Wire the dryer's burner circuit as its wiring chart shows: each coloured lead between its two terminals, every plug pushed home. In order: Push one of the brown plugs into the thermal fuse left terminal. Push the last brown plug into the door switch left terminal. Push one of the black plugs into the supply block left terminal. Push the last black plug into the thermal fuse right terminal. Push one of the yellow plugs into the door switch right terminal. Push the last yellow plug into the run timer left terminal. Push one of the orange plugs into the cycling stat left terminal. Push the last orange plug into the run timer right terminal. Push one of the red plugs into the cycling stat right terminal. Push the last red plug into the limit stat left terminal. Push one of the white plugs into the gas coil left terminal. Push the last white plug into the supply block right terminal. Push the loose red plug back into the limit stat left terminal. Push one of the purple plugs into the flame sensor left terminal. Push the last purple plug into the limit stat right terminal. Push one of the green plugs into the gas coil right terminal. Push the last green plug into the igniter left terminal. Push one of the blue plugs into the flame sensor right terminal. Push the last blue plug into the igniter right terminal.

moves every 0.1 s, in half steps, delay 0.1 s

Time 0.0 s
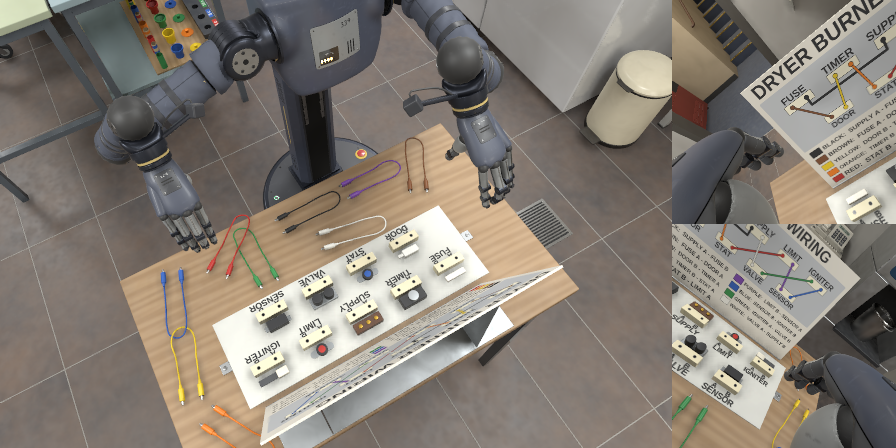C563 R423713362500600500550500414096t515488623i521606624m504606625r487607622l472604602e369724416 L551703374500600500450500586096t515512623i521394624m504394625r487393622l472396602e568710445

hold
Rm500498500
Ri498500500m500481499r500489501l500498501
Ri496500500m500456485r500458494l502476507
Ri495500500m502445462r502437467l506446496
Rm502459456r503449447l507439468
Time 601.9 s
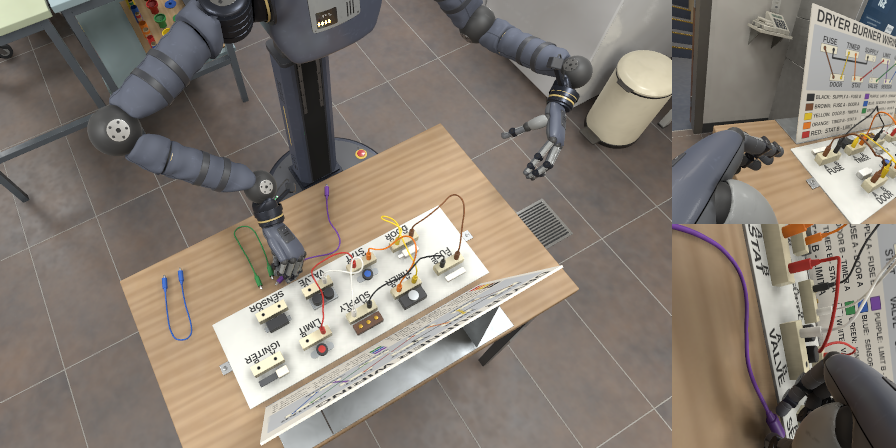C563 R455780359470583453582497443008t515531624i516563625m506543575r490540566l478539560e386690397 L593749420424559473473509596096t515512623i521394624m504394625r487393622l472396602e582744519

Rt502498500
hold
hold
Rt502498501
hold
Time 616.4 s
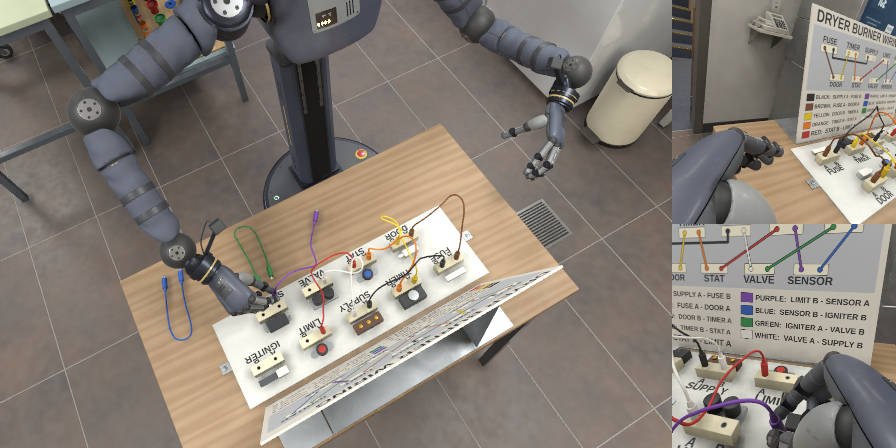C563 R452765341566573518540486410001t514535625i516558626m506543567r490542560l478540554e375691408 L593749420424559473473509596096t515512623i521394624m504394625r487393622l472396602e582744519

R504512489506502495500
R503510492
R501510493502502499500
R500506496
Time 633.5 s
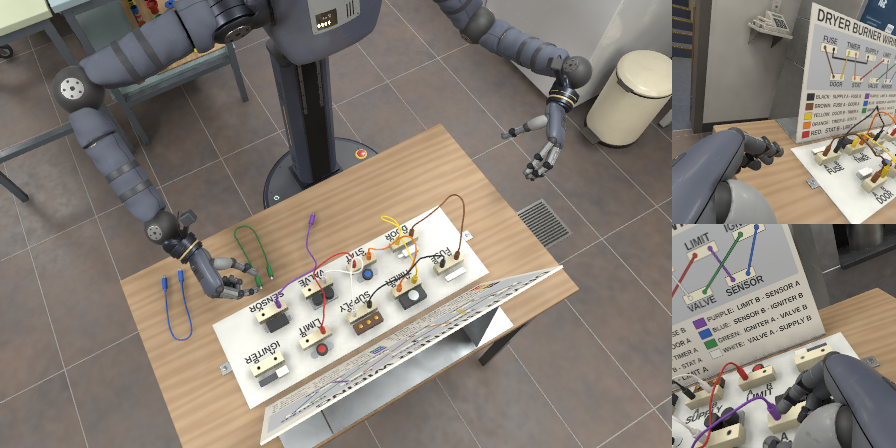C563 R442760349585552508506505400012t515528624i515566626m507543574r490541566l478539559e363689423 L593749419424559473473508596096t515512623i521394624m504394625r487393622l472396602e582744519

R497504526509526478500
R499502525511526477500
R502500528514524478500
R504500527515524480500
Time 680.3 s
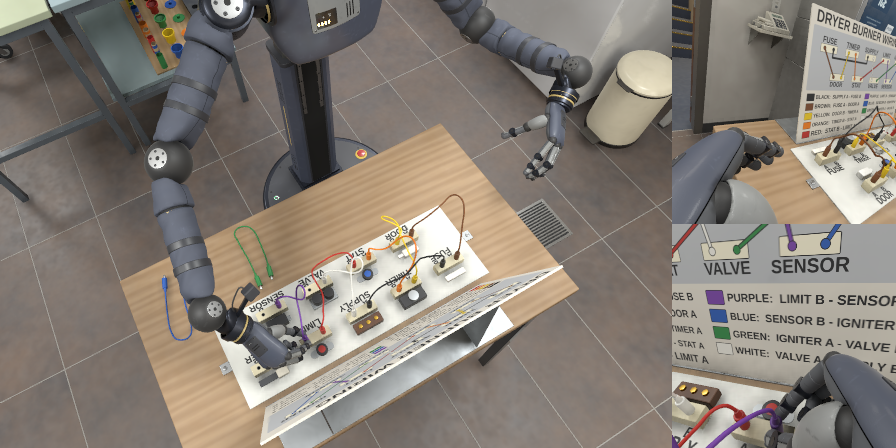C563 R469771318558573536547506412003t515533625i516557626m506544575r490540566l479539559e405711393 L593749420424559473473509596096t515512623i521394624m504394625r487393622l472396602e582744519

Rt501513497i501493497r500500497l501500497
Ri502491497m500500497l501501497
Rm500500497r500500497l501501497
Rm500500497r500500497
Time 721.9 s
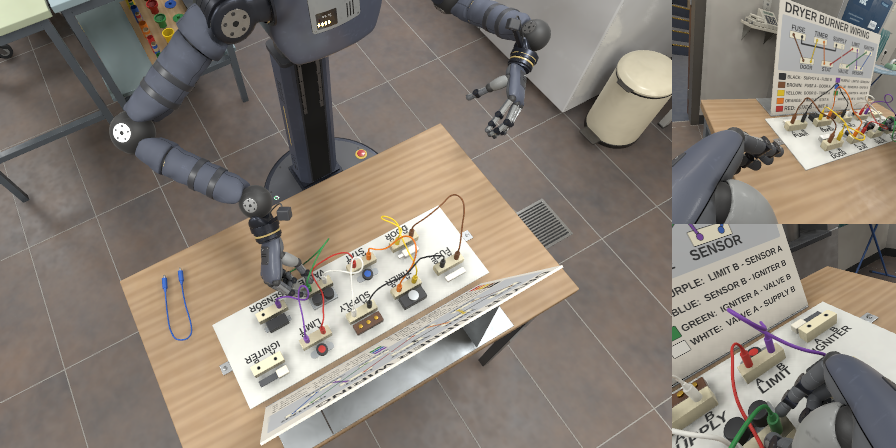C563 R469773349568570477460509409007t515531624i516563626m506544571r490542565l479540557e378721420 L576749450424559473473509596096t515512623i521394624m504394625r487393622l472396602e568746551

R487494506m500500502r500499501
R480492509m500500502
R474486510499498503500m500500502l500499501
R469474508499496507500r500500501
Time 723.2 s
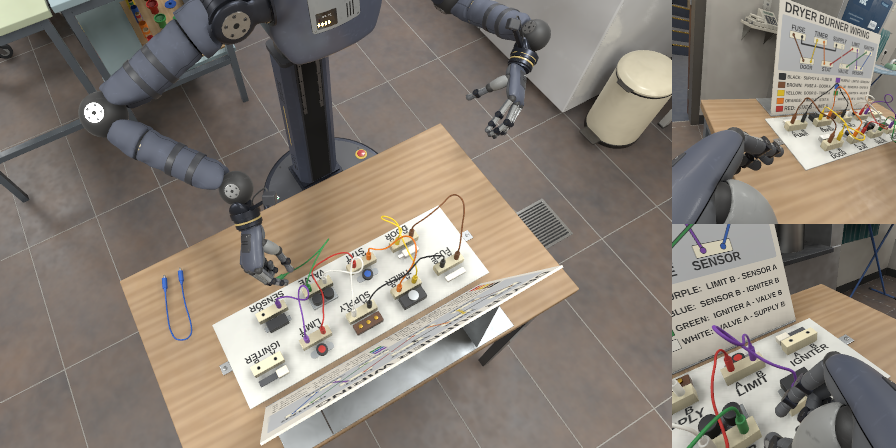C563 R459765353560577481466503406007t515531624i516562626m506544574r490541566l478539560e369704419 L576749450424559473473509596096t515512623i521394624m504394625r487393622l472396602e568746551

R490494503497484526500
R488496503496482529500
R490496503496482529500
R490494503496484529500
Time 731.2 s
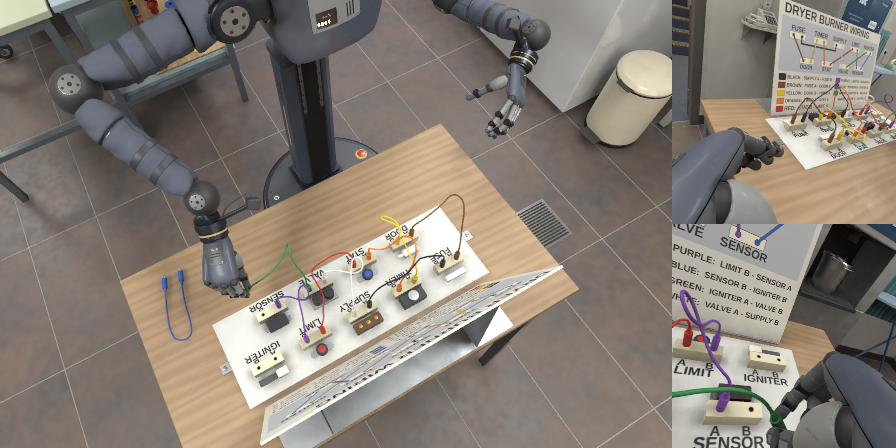C563 R437760342528595485502484401001t514536625i516560626m507544567r490541560l478541554e366682417 L576749450424559473473509596096t515512623i521394624m504394625r487393622l472396602e568746551

R481488469503514470500
R482488467503514470500
R486490462503512470500
R495492458503512470500
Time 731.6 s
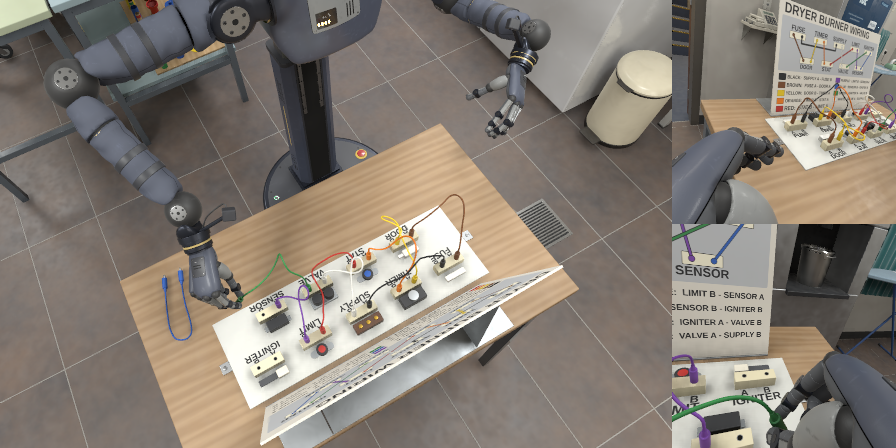C563 R435758335548586484489488401001t514536625i516560626m507544567r490541560l478541554e366681417 L576749450424559473473509596096t515512623i521394624m504394625r487393622l472396602e568746551

R509494449503514470500
R519498442503514470500
R526502439501514471500
R525502441502512472500t500505498i501494498m500499501r500500501
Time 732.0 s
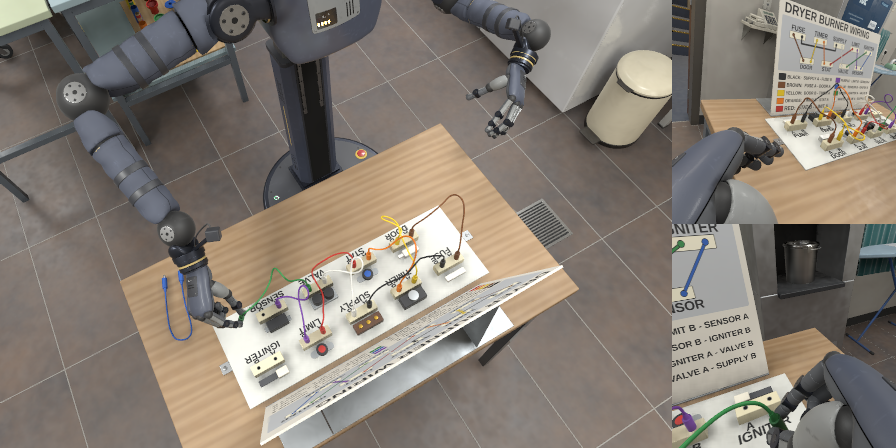C563 R438757323564574480477494403001t514536625i516560626m507544567r490541560l478541554e369692415 L576749450424559473473509596096t515512623i521394624m504394625r487393622l472396602e568746551

R516502464502508481500
R507500486t500506498i501493498
R500500500i501495499m500500499r500500499
Rt502506499i501496499m500501500
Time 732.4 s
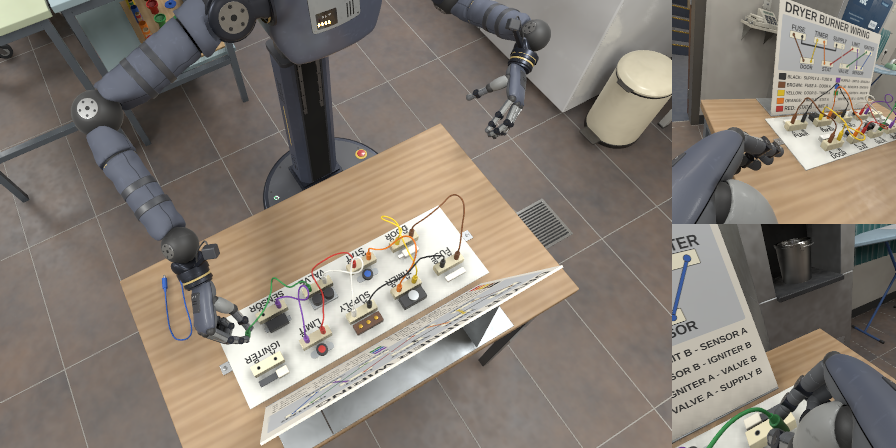C563 R441757318569569479473497404000t513536624i516559626m507543568r490541560l478541554e371697414 L576749450424559473473509596096t515512623i521394624m504394625r487393622l472396602e568746551

hold
Rr500500501
hold
hold
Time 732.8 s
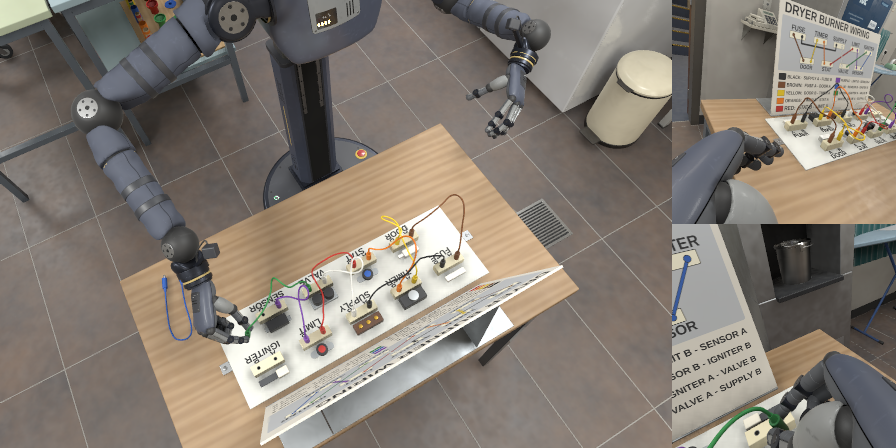C563 R441757318569569479473497404000t514536625i516559626m507544568r490541560l478541554e371697414 L576749450424559473473508596096t515512623i521394624m504394625r487393622l472396602e568746551

hold
hold
hold
hold
hold
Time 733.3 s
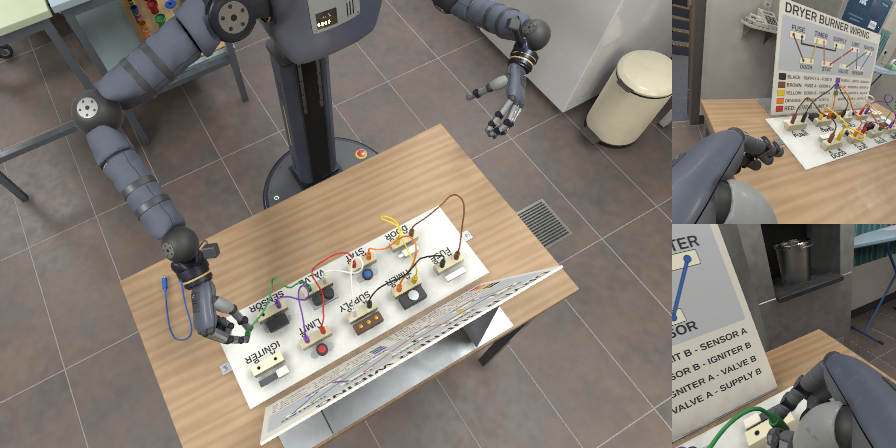C563 R441757318569569479473497404000t514536625i516559626m507544568r490541561l478541554e371697414 L576749450424559473473509596096t515512623i521394624m504394625r487393622l472396602e568746551

hold
hold
hold
hold
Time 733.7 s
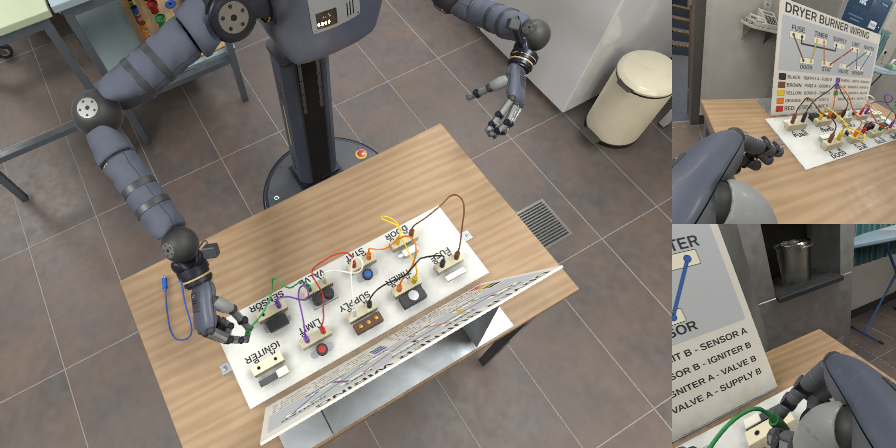C563 R441757318569569479473497404000t514536625i516559626m507544568r490541561l478541554e371697414 L576749450424559473473509596096t515512623i521394624m504394625r487393622l472396602e568746551

hold
R507504497501506497500
R514510491502510495500e510526497
R522518485500516491500
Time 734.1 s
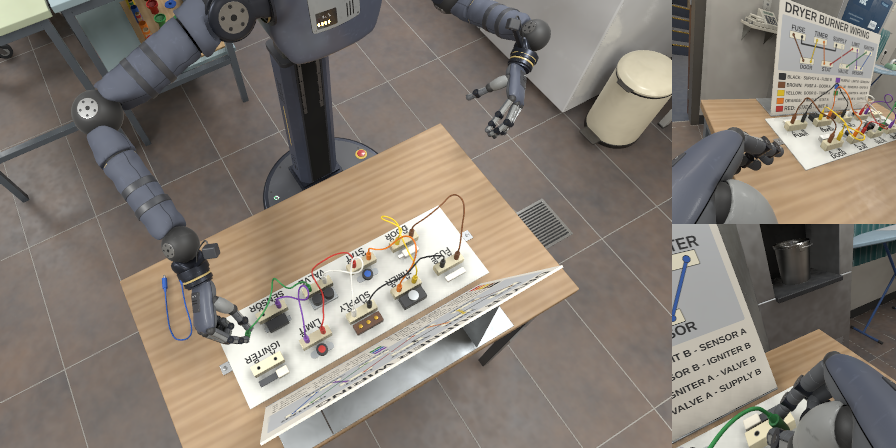C563 R442758318570568477471498404000t514536625i516559626m507544568r490541561l478541554e372700414 L576749450424559473473509596096t515512623i521394624m504394625r487393622l472396602e568746551

R525520479501520488500
R529528482503524488500
R531524481503524488500
R526524485501518488500
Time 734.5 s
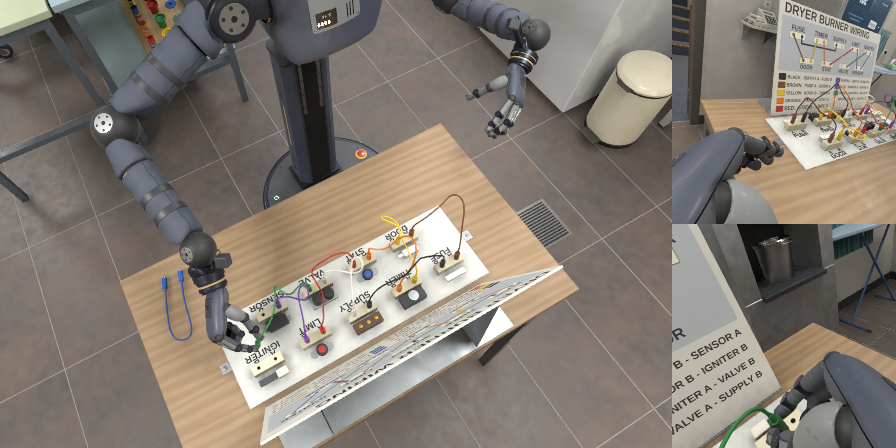C563 R448763313571562466455503411000t514536625i516559626m507544568r490541561l478541554e378714414 L576749450424559473473509596096t515512623i521394624m504394625r487393622l472396602e568746551

R521522488500514491500
R515520490
R512516492499506498500e520518495
R510512493
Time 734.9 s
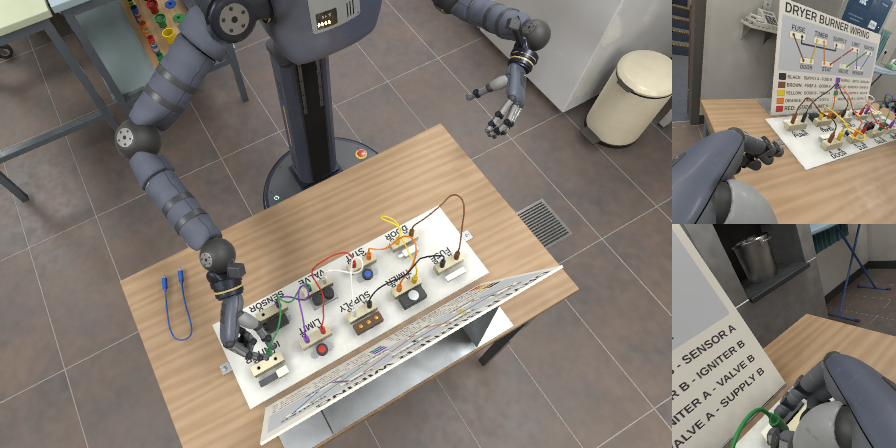C563 R451766311571559462449505414000t514536625i516559626m507544568r490541561l478541554e384721414 L576749450424559473473509596096t515512623i521394624m504394625r487393622l472396602e568746551

R508510494
R505510497502502499500
R504508498
hold
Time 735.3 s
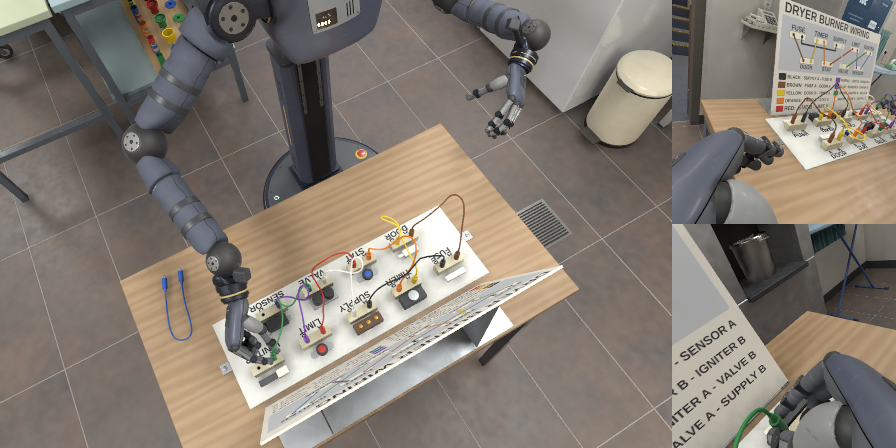C563 R453769310571559461448506415000t514536625i516559626m507544568r490541561l478541554e386723413 L576749450424559473473509596096t515512623i521394624m504394625r487393622l472396602e568746551

hold
hold
R499500503501500497500
R498502505504500494500
R498502505504500494500
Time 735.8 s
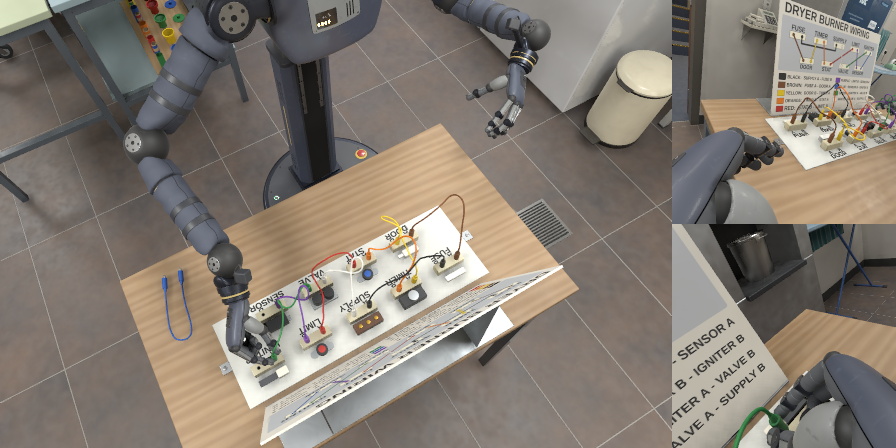C563 R453769310571558461448507415000t514536625i516559626m507544568r490541561l478541554e386723413 L576749450424559473473509596096t515512623i521394624m504394625r487393622l472396602e568746551

hold
Rt503505498l500499501
hold
hold
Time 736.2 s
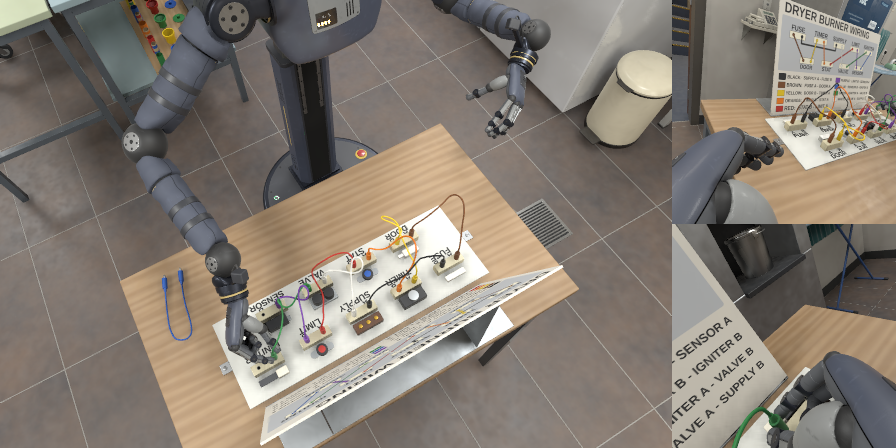C563 R453769310573557462448509415001t515536624i516559626m507544568r490541561l478540555e385723414 L576749450424559473473509596096t515512623i521394624m504394625r487393622l472396602e568746551

hold
R497502499
R497504499
R497506499
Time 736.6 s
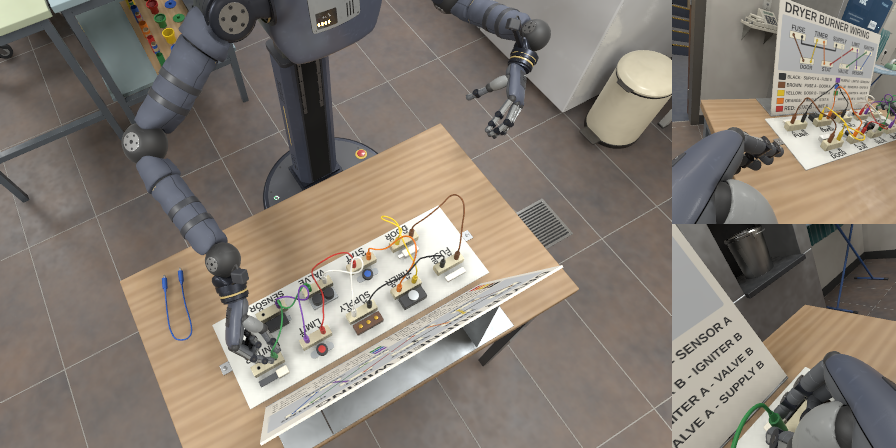C563 R452770310573557462448509415001t515536624i516559626m507544568r490541561l478540555e385723414 L576749450424559473473509596096t515512623i521394624m504394625r487393622l472396602e568746551

R500506500t500505499
hold
hold
hold
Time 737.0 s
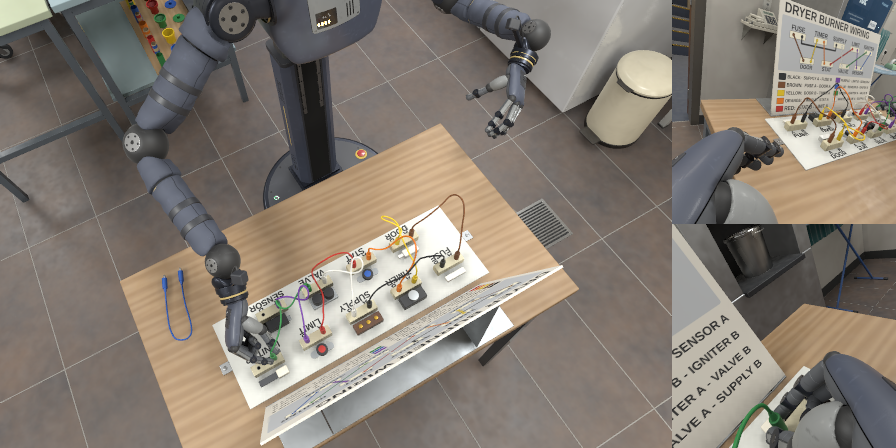C563 R452770310573557462448509415000t515537624i516559625m507544568r490541561l478540555e386723414 L576749450424559473473509596096t515512623i521394624m504394625r487393622l472396602e568746551

hold
hold
R500502500t500506499i500494498r500500499l501500499
R501506502m500500499l501501499
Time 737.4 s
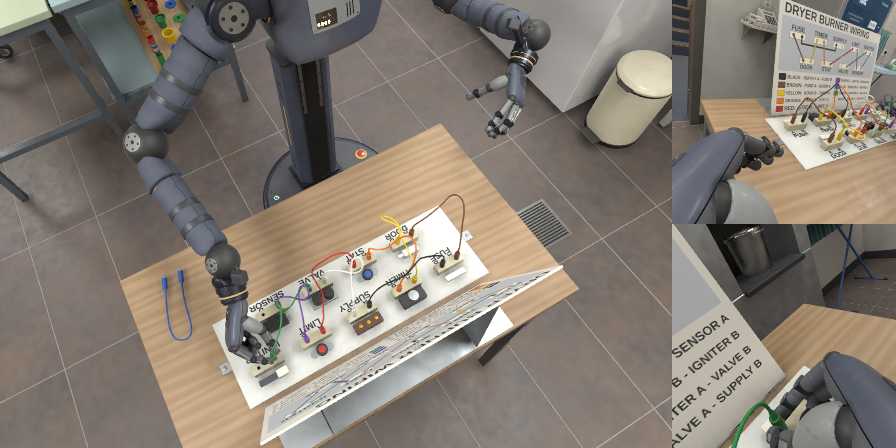C563 R452771310573557462448509415000t515537624i516558625m507544568r490541561l478540555e386723414 L576749450424559473473509596096t515512623i521394624m504394625r487393622l472396602e568746551

R501508502i501493498m500500498r499501498l500501498
R501508502502500499500t500508498
R501508502t500509497i501492497m500500497r500501498l500501498
R501510502t501511496i501491497r500501498
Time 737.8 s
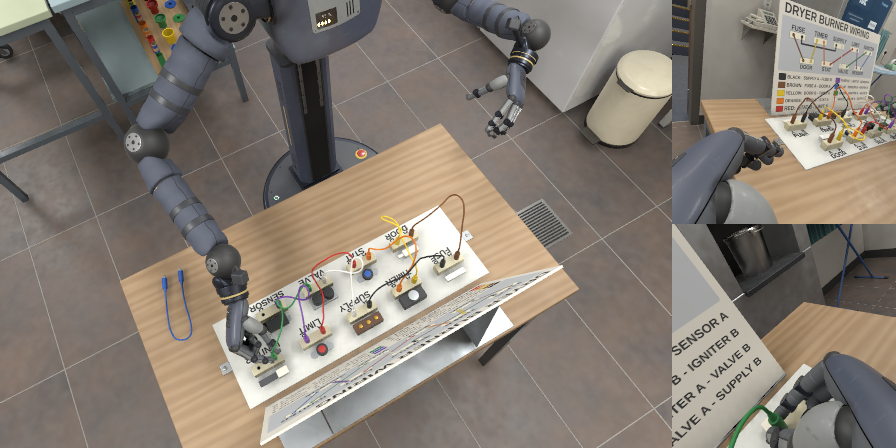C563 R453771311573557462448510415000t515537625i516557625m507544566r490542559l478541553e386724414 L576749450424559473473509596096t515512623i521394624m504394625r487393622l472396602e568746551

R500512500t501513495i502489496r500501498l500501498
R502514499t501514495i502488496m500501498
Rt501515495i502486495
Rt500515495r500500499
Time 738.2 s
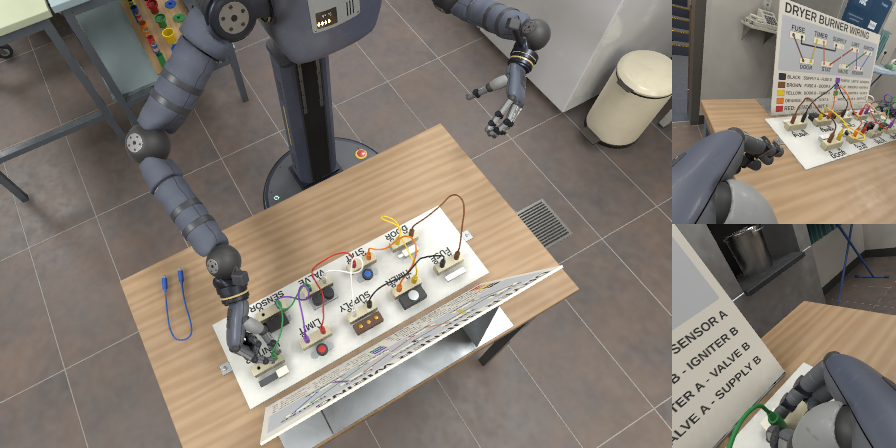C563 R453772311573556462448510415000t516538624i516557625m507545563r490543557l478542551e387724414 L576749450424559473473509596096t515512623i521394624m504394625r487393622l472396602e568746551

hold
hold
R498512501
R498516501
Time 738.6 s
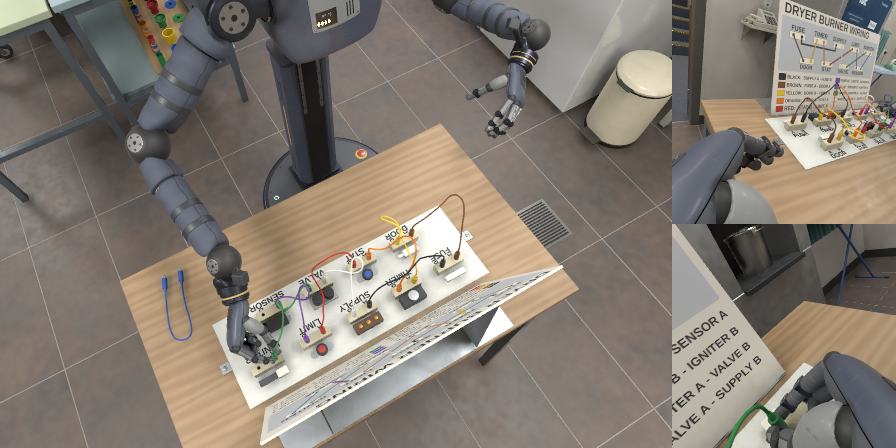C563 R453772310573556462448509415000t515538625i516557625m507545563r490543556l478542551e387724414 L576749450424559473473509596096t515512623i521394624m504394625r487393622l472396602e568746551

hold
R500518500
hold
hold
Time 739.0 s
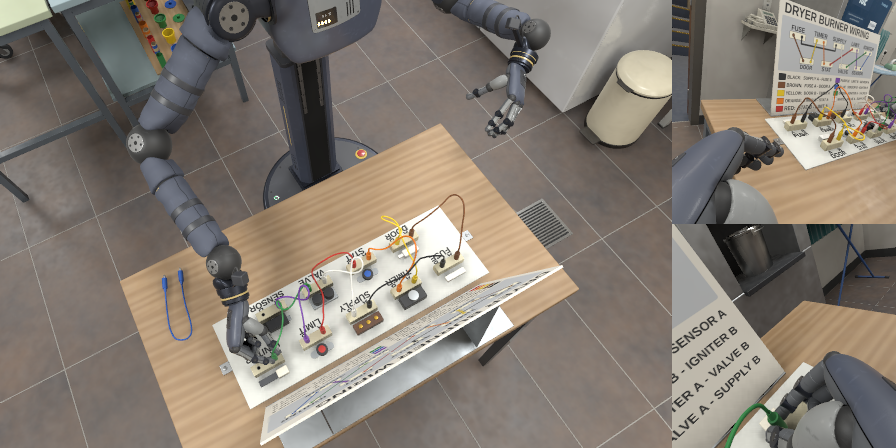C563 R453773310573556462448509415000t516538625i516557625m507545563r490543556l478542551e387725414 L576749450424559473473509596096t515512623i521394624m504394625r487393622l472396602e568746551

hold
hold
R501508502
R501506502
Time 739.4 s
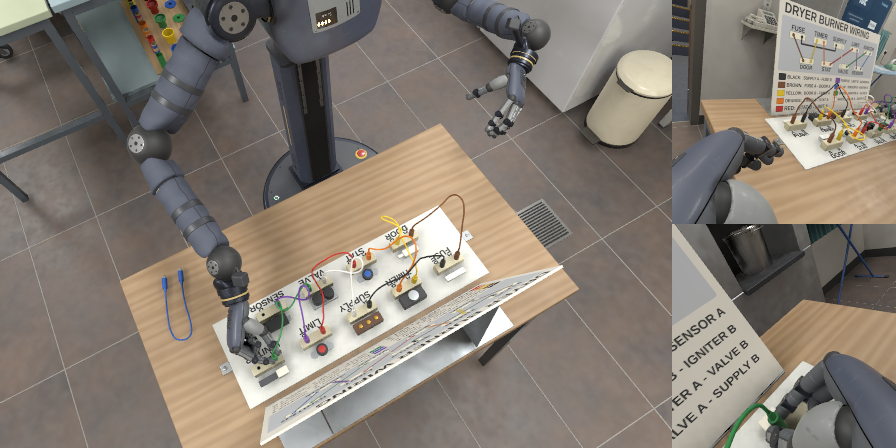C563 R453773310573556462448510415000t516538625i516557625m507545563r490543556l478542551e387725414 L576749450424559473473509596096t515512623i521394624m504394625r487393622l472396602e568746551

R501504502
R499502503
R499500503
hold
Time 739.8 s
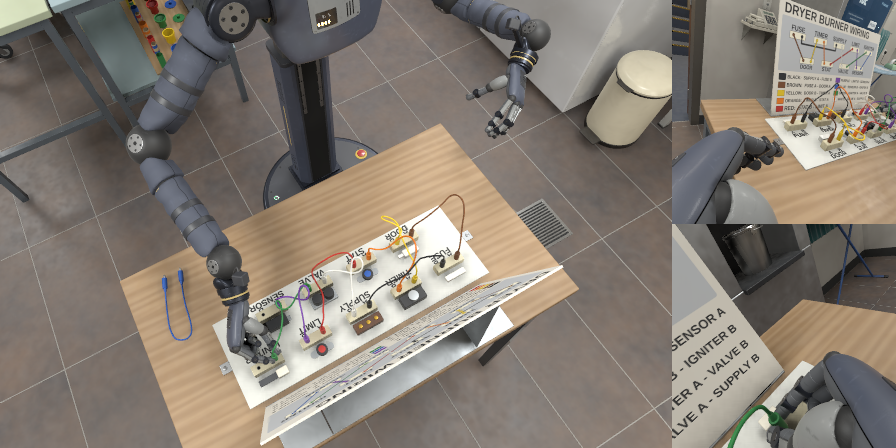C563 R453773311573557462448510415000t515538624i516557625m507545563r490543556l478542551e387725414 L576749450424559473473509596096t515512623i521394624m504394625r487393622l472396602e568746551

hold
R500502500
R500506500
R500508500
R498512501
R500514500
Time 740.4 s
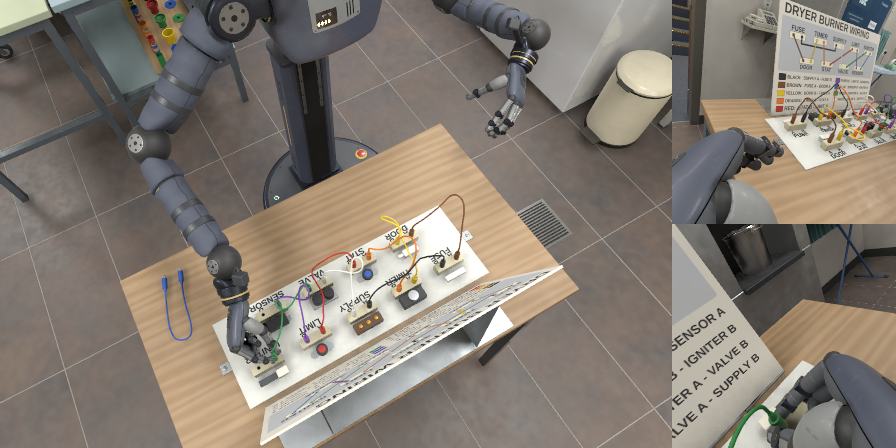C563 R453773311573557462448510415000t515538625i516557625m507545563r490543556l478542551e387725414 L576749450424559473473509596096t515512623i521394624m504394625r487393622l472396602e568746551

R500516500t499515494
R500514500
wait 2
R498510501
R499508503
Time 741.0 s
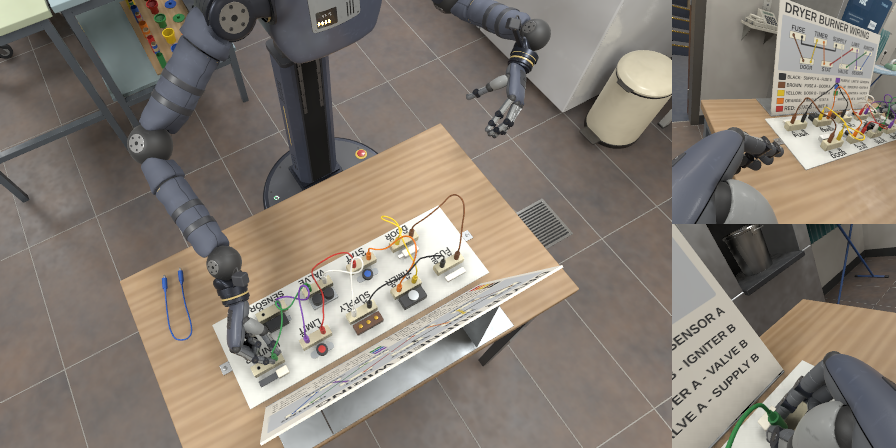C563 R453773311573556462448510415000t515538624i516557625m507545563r490543556l478542551e387725414 L576749450424559473473509596096t515512623i521394624m504394625r487393622l472396602e568746551

R500506500
R500502500
R499500503
R499498503
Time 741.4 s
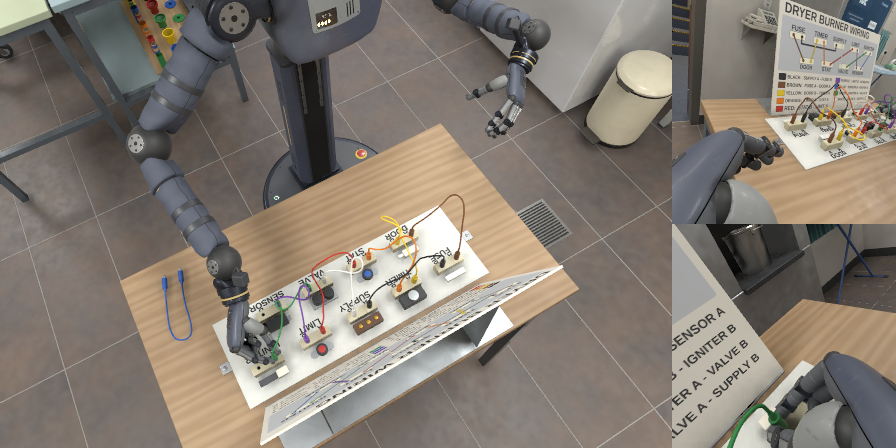C563 R453773311573557462448510415000t514538624i516557625m507545563r490543556l478542551e387725414 L576749450424559473473509596096t515512623i521394624m504394625r487393622l472396602e568746551

hold
hold
Rt500511497i502489496
Rt500504499i501496499
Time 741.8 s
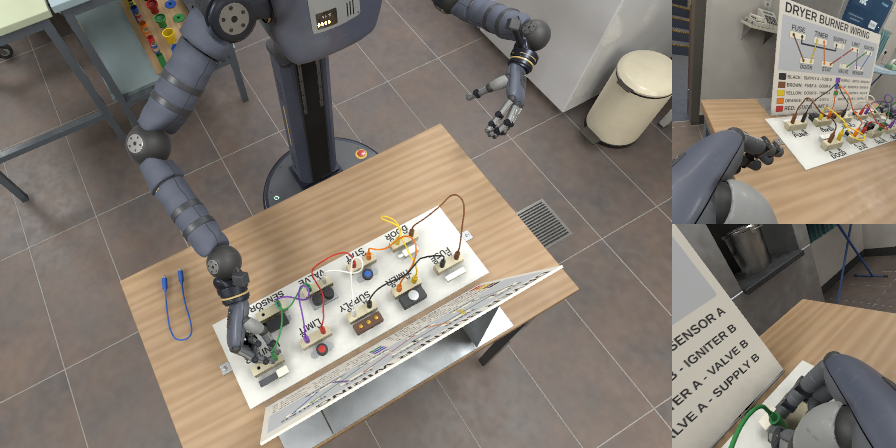C563 R453773311573557462448510415000t514538624i516557625m507545563r490543556l478542551e387725414 L576749450424559473473509596096t515512623i521394624m504394625r487393622l472396602e568746551

Rt500499500i500501500
Rt500498500i499502500
Rt500497500i499503500
Rt500496500i499504500
Rt500494500i499505500m500498503r500500503l501498502
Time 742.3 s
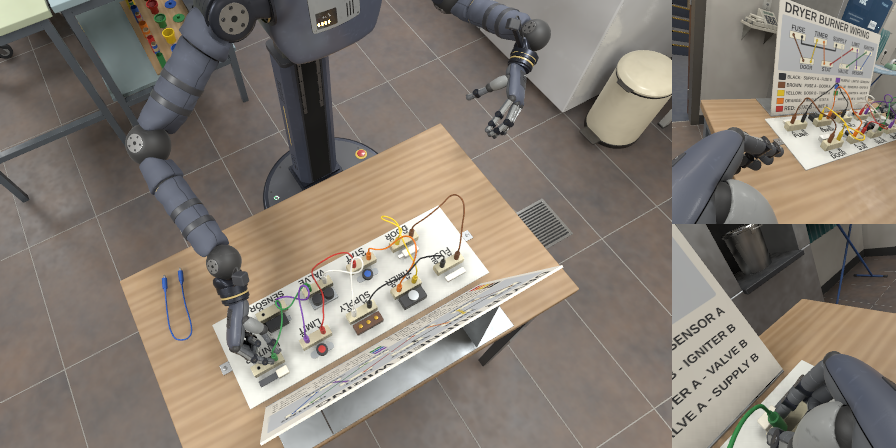C563 R452773311573557462448510415003t514535624i515561626m507545563r490543556l478542551e386725414 L576749450424559473473509596096t515512623i521394624m504394625r487393622l472396602e568746551

Rt501495500i500503500m500499504r500499504l500499503
Rm499500506r500498507l501498506
Rm499500504r500499504l500499503
Rm500498505r500501503l501498503
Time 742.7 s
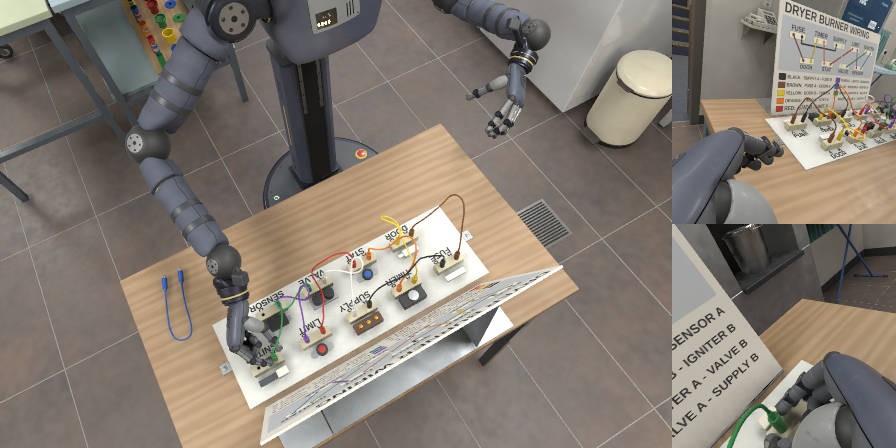C563 R453773311573557462448510415009t515530624i515565626m506544568r490541562l479540555e386725414 L576749450424559473473509596096t515512623i521394624m504394625r487393622l472396602e568746551

Rm500498504r500500502l500499503
Rm500499504
hold
Rm500501502r500500502
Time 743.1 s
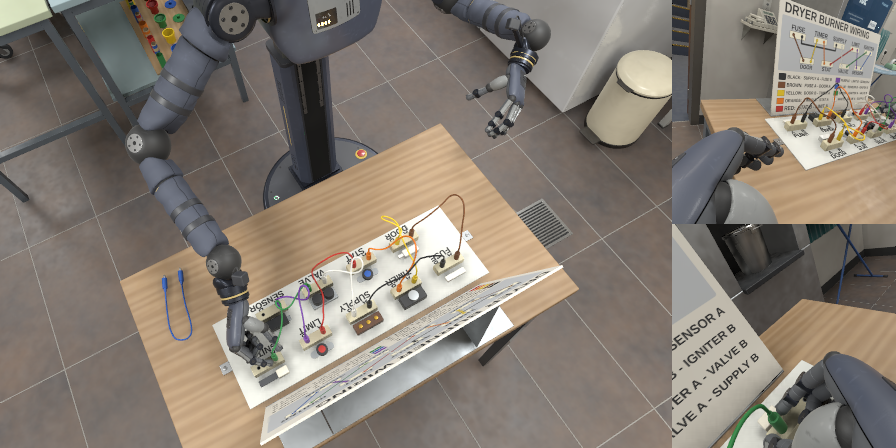C563 R453773311573557462448510415009t515530624i515565626m506543573r490541565l478539559e386725414 L576749450424559473473509596096t515512623i521394624m504394625r487393622l472396602e568746551

Rr500500502
R495498504m500501501r500499501
R490496507
R481492511l500500501
R476488516
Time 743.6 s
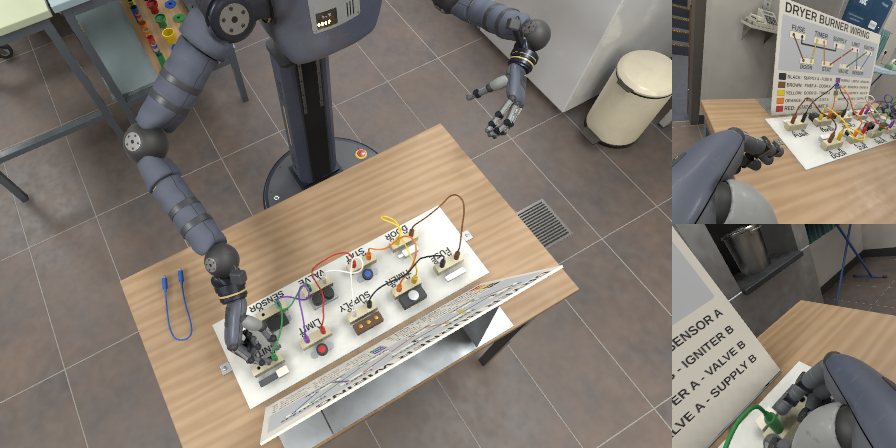C563 R450772312573557462448510415009t515530624i515565626m506543574r490540566l478539559e384723416 L576749450424559473473509596096t515512623i521394624m504394625r487393622l472396602e568746551

R467480514
R456472510
R450470511500502504500
R451472514501504511500
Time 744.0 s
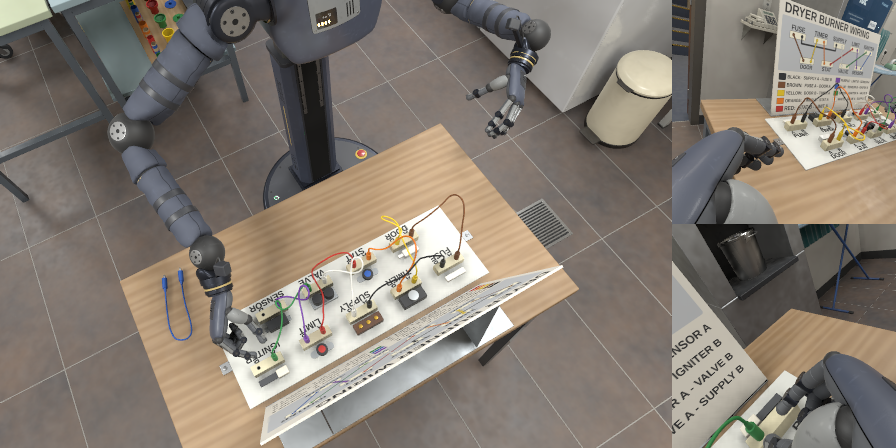C563 R442767315572558461447509416009t515530624i515565626m506543574r490540566l478539560e377716418 L576749450424559473473509596096t515512623i521394624m504394625r487393622l472396602e568746551

R456478519501506521500e469454506
R463482520501508526500
R478492515501506520500
R494498505
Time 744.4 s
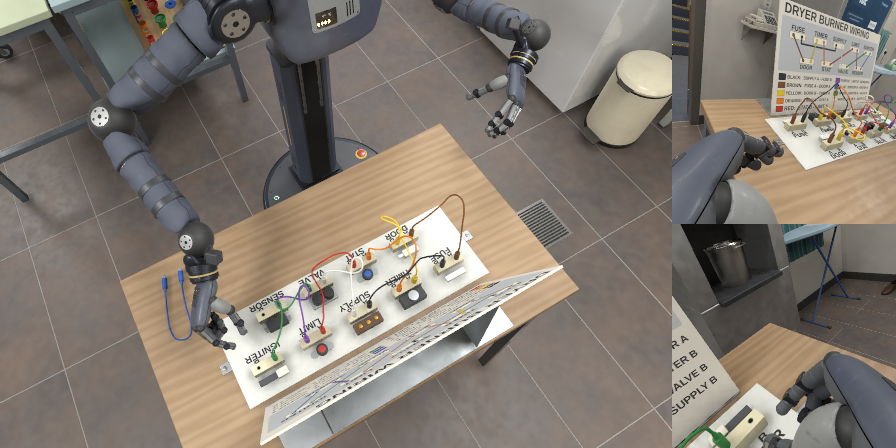C563 R434764319560568459442501418009t515530624i515565626m506543574r490540566l478539560e372709419 L576749450424559473473509596096t515512623i521394624m504394625r487393622l472396602e568746551

hold
hold
R486496509502506513500t500501500i500498500
R471490518506512526500i500499500
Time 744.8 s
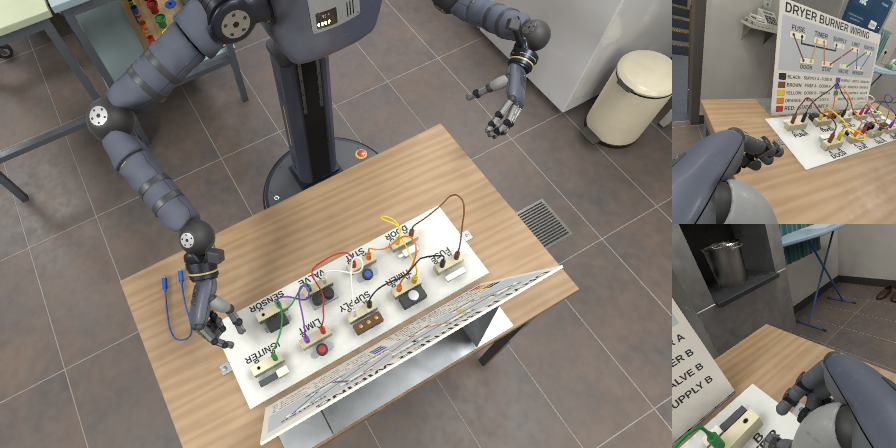C563 R432764319557571458441500419009t515530624i515564626m506543574r490540566l478539560e371708419 L576749450424559473473508596096t515512623i521394624m504394625r487393622l472396602e567746551

R464488522508514530500
R463492524508514531500
R463494524510514531500
R465494524512516530500
